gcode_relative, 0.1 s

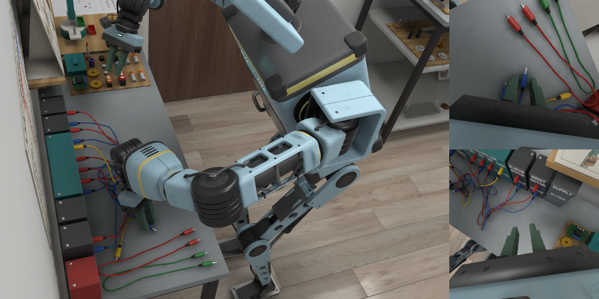R 482 -274 184, 38 33 -86, 66 -75 1, 23. L 482 174 19, -15 36 -92, 72 68 15, 23. Base. Camera 668 898 1110, -32 -62 -72, -94 33 13

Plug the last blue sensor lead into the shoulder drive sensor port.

T2 G91 G1 X0.0 Y0.1 Z-0.5 A0.0 B0.0 C0.0 S0.0
